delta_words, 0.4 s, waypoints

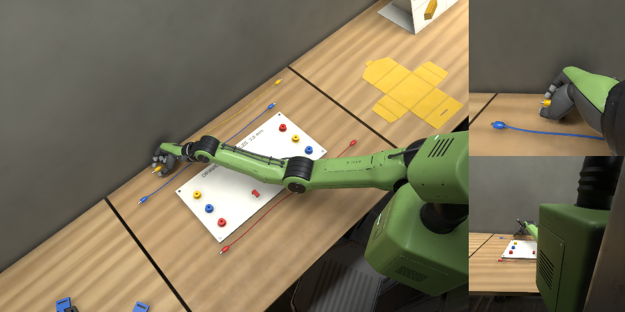R -326 1082 593, -59 71 -37, -57 -4 82, 13, tips 15 27 124, 15 67 126, 7 44 74, -10 40 66. Base. Camera 1104, -6 86 50, 100 6 0

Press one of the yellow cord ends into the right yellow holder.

R down 6 away 6 tipaway 1 open 1t500500500i500500500m500500500r500500500 B500500500
